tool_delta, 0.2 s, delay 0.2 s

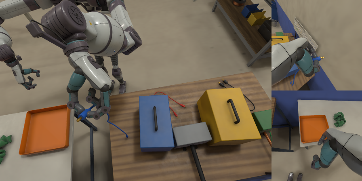R -753 864 561, 38 88 27, -34 41 -85, 30, tips 24 23 134, 24 93 136, 9 54 93. L -159 384 130, -30 60 -74, -95 -14 27, 2, tips 24 -42 133, 27 -71 136, 9 -57 78. Base. Camera 1148, -5 88 47, 100 6 0

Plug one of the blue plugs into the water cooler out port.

R500500500 L498494497500500500498t504480490i503518489m500500500
